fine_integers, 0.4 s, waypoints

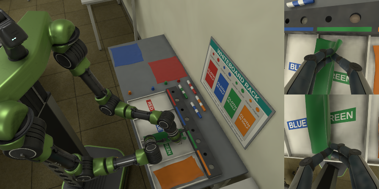R 482 39 57, 3 29 -96, 42 -87 -25, 0, tips 0 -7 143, 12 5 145, -12 6 145. L 630 115 56, 23 37 -90, 42 -87 -25, 0, tips 0 6 146, 12 -4 147, -12 -4 147. Base. Camera 563 -487 1227, -13 61 -78, 99 15 -6
48231,3874,5726,-27901,-6000,-1393,0,0,-679,14341,1151,490,14525,-1151,599,14512,63034,11541,5555,-27285,-5486,-4294,0,0,641,14565,1152,-383,14717,-1151,-381,14664,0,0,0

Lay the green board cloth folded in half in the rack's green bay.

49697,656,4258,-27372,-5825,-1181,0,0,66,13991,1152,-237,14204,-1151,-14,14269,64568,8290,4108,-26780,-5243,-3980,54,0,-2301,12690,1151,1951,13368,-1152,1759,13428,-2,-1,0
